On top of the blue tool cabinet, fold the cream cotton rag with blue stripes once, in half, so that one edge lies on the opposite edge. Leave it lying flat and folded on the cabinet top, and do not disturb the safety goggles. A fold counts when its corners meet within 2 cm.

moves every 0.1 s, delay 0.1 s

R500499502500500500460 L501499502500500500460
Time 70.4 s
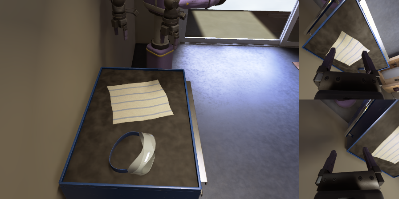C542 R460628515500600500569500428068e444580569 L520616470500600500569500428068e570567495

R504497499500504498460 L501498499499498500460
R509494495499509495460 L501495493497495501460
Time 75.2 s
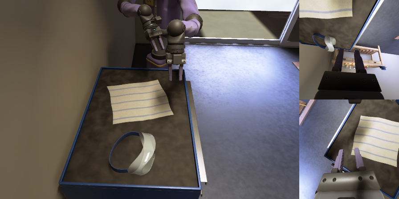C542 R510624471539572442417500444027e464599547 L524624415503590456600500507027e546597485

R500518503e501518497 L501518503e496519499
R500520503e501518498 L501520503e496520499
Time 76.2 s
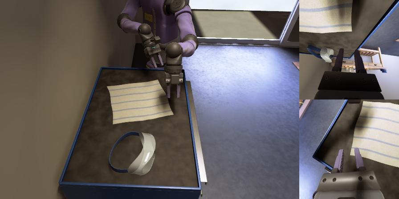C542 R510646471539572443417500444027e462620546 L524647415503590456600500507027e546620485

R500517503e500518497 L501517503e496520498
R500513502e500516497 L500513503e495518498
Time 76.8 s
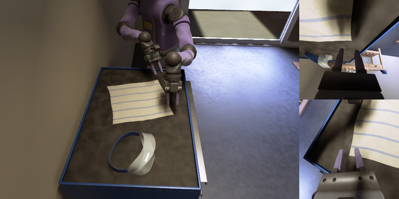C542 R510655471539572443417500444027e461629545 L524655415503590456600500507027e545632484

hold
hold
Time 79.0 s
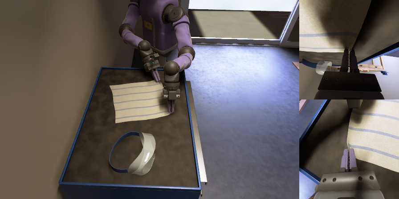C542 R510666469539571441417499444002e464634546 L523666415503589455600500507002e545636486

L501505501501500500500
hold
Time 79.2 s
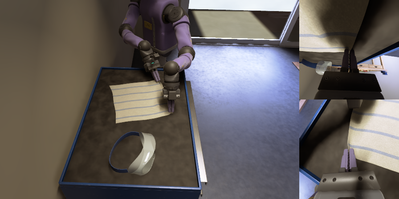C542 R510666469539571441417499444002e464634546 L523666415503589455600500507002e545636486

hold
R500495501 L500495502
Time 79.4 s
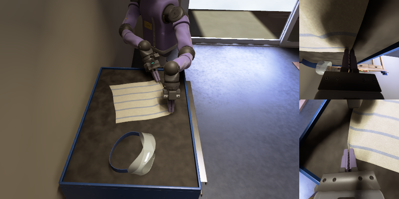C542 R510666469539571441417499444002e464634546 L523666415503589455600500507002e544636486

R501486503 L501485503
R509481510 L508481509
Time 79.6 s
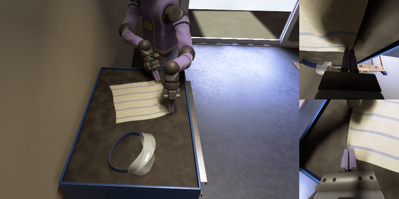C542 R510664469538572442417499444002e464633546 L523665415503590456600500507002e544636486

R517483518 L517482518
R523486522 L524485523
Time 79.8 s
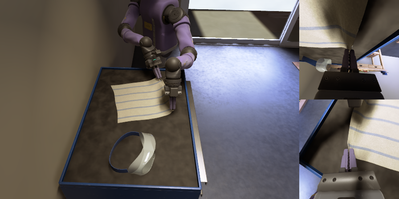C542 R512660471538572442417499444002e462632545 L525661416503590456600500507002e547635486

R525488522 L526488523
R520490518501499500500 L521490518
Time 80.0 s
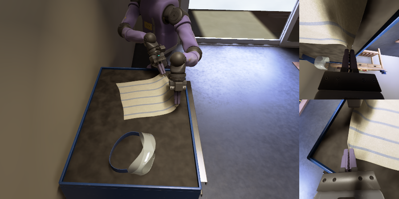C542 R518657476538572442417499444002e462632545 L531658421503590456600500506002e553636488

R514491514 L515490514
R507494508 L507494509
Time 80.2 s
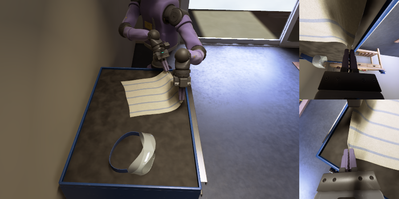C542 R522655479538572443417499444002e463631545 L535656425503590456600500506002e559636490

L502497504
hold
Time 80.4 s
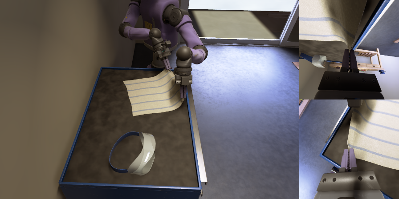C542 R523654480539572443417499444002e464631545 L536655426503590456600500507002e561636491

L501499502
hold
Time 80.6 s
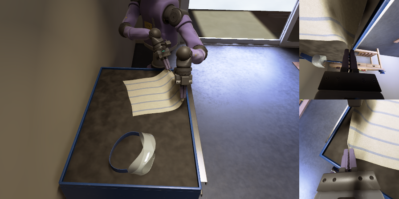C542 R523654480539572443417499444002e464631545 L536655426503590456600500507002e561636491

hold
R495491501 L496491501500499501500
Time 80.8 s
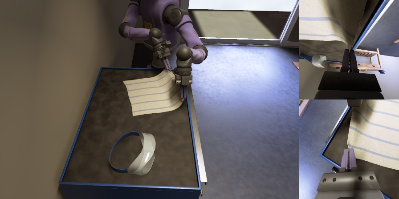C542 R523654480539572443417499444002e464631545 L536655426503590456600500507002e561636491

R488483499501500500500 L489484499
R477480497 L478481497499500502500
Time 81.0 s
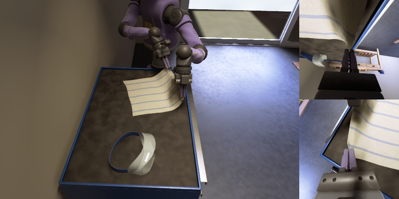C542 R521652480539573443417500444002e463630545 L535652425503590456600501508002e560635490

R467481494501500501500 L469481494499500503500
R461489492502500501500 L463488493499500503500
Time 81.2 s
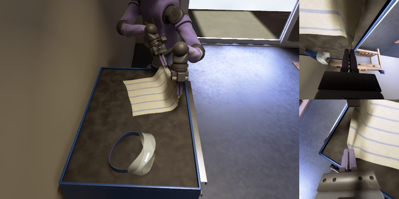C542 R515648478538573444417500443002e460628545 L529648424501590456600502508002e556633488

R459499492502500501500 L461497493498500504500
R460507492501500501500 L461505493498500505500
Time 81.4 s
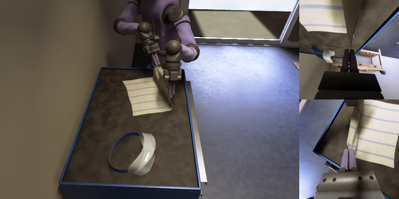C542 R506646476538574445418500443002e457625546 L520647422499590456600505508002e549631485

R461513492501500502500 L462511493498500506500
R461516492502500502500 L463515493498500506500
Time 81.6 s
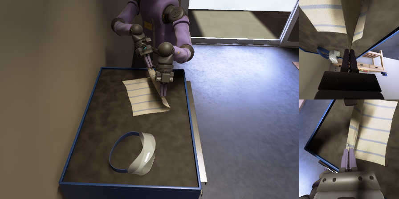C542 R497648473538575446418500443002e453625547 L511648419496589455599509508002e542631484

R463518493 L464518494498500506500
R463521493501501501500 L465520494498500506500
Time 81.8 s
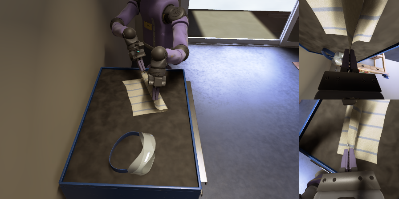C542 R488652471537577447418500443002e452626548 L503652417492588454599513508002e536632484

R465522494501501502500 L466521495498501506500
R470519495501500502500 L471519496498500506500
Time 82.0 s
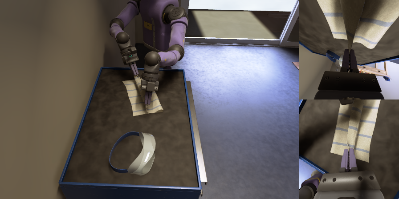C542 R480657469536577448418500443002e451627549 L495657415488587453598517508002e530632484

R476515496501500501500 L477516497498500505500
R484510499 L485512499499500503500
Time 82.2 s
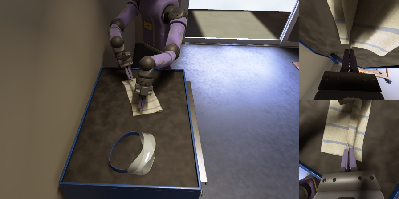C542 R474662467536578449418500443002e452627548 L488661413485586451597521507002e525631485

R491506501 L492507502500500502500
R496502503 L497502503
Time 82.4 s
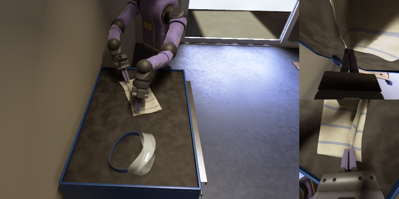C542 R470664466535578449418500443002e453627548 L485663412483586451597523507002e522630485

L500500504
R501499504 L501499504499500501500
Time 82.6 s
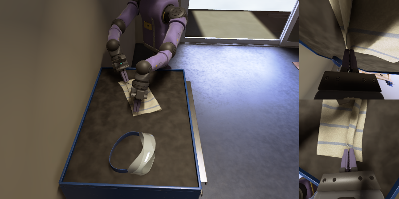C542 R470664466535578449418500443002e454627547 L484664412483586451597523507002e521629485

L502499504
L502499504500500500500
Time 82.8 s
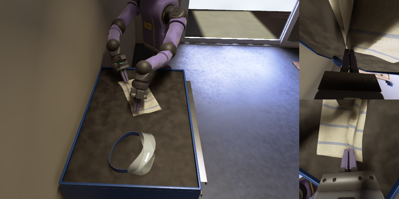C542 R470664466535578449418500443002e454627547 L484664412482585451597524507002e521629485

hold
hold
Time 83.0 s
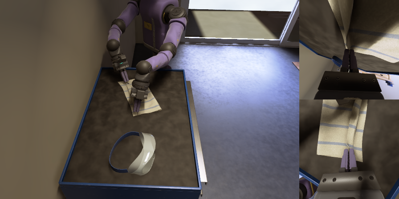C542 R470664466535578449418500443002e454627547 L485664412482585451597524507002e521630485

hold
hold
R501498504 L502498504
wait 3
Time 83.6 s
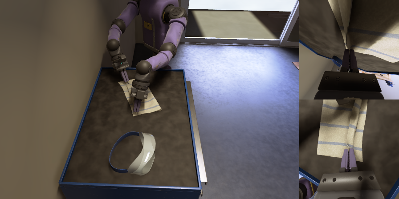C542 R470664466535578449418500443002e454627547 L485664412482585451597524507002e521630485

R501498504500500500520 L501499504500500500515
hold
hold
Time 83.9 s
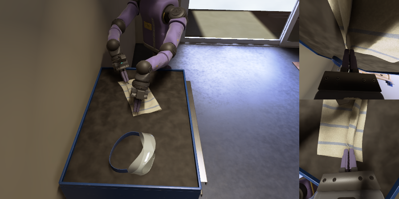C542 R470664466535578449418500443006e454627547 L485664412483585451597524507002e521629485

hold
R501495504 L502494504500500500507
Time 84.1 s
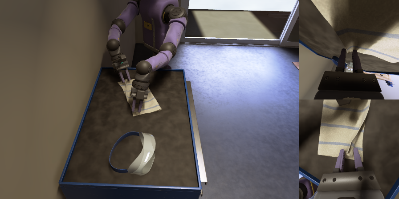C542 R470664466535578449418500443022e454627547 L485664412483585451597524507017e521629485

R500488504 L502487505
R500478506501500501518 L502478506500500500516
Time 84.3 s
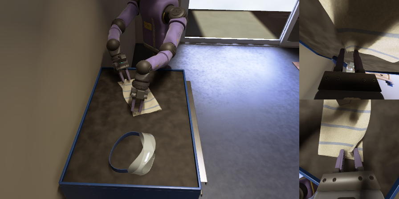C542 R470663466535578449418500443022e454627547 L485663412483586451597524507024e521629485

R501468509502500502500 L504468509502500500500
R501462518505500504540 L509462517506500498531
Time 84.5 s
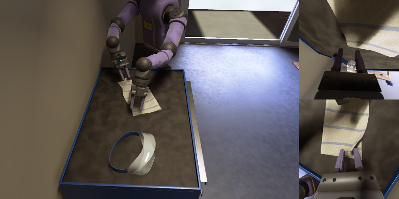C542 R470659466535579449418500443022e452624547 L485659413483586451597524507037e522628485

R500462531510500506540 L516461527512500495500
R500468539514500508532 L520467534515500494500
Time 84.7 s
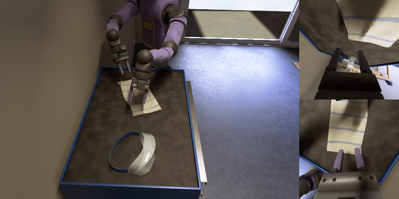C542 R470651469532582452418499443036e449620548 L487650415484588455597522508053e523626484

R499477541515500510500 L521476536516500494500
R499486532512500508500 L517486529513500495500
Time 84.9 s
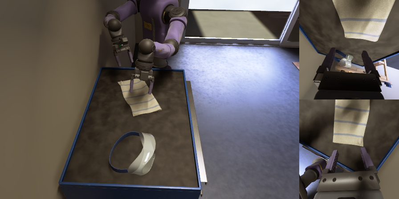C542 R469643477527588461417500444062e446615550 L491643422488593465598517510068e524623483

R500494516 L508495515507500498500
hold
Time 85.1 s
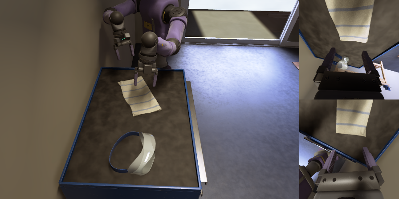C542 R469640484520593469417499444068e444612551 L494639428491596474599512511068e525622482

L501500503
hold
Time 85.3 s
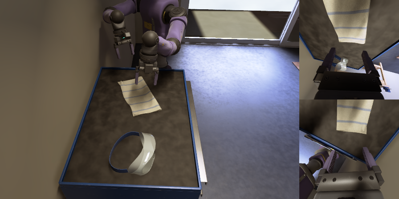C542 R469640485520593470417500444068e444612551 L495640429491597476599512512068e525622482

R501500503
hold
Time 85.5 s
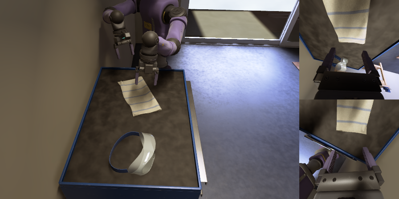C542 R469640485520593470417500444068e444612551 L495640429491597477599512512068e525622482

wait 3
L499499502
R501500501 L499500502
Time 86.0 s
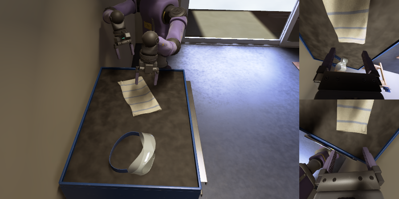C542 R469640485520593470417500444068e444612551 L495640429491597477599512512068e525622482

hold
hold
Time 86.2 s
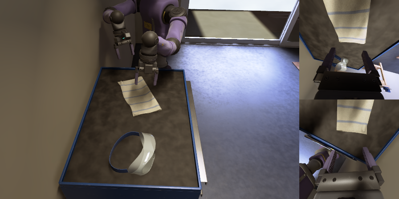C542 R469640485520593470417500444068e444612551 L494640429491597477599512512068e525622482

hold
R498503495497504499492
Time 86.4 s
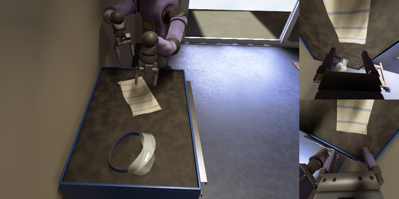C542 R469640485520593470417500444068e444612551 L495640429491597477599512512068e525622482

R495508485494510497500
R493516474490515496500
